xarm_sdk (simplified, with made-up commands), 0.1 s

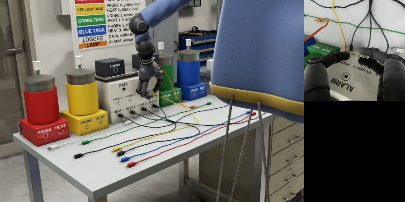R 799 -379 118, 12 -32 -94, 10 95 -31, 22, tips 0 -23 158, 15 22 160, -15 22 160. Base. Camera -270 896 575, 62 -73 -28, -77 -64 -3
arm.set_servo_cartesian([799.1, -378.8, 117.8, -161.8, 8.6, 176.5])
arm.set_gripper_position(123)
arm.move_thumb(0.0, -22.9, 158.4)
arm.move_index(15.2, 21.6, 160.2)
arm.move_middle(-15.2, 21.7, 159.9)
base.move(0.0, 0.0, 0.0)

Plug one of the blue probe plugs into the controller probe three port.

arm.set_servo_cartesian([799.9, -351.4, 112.9, -165.4, 9.4, 173.9])
arm.set_gripper_position(126)
arm.move_thumb(0.0, -22.7, 159.3)
arm.move_index(15.2, 21.0, 159.9)
arm.move_middle(-15.2, 21.8, 159.8)
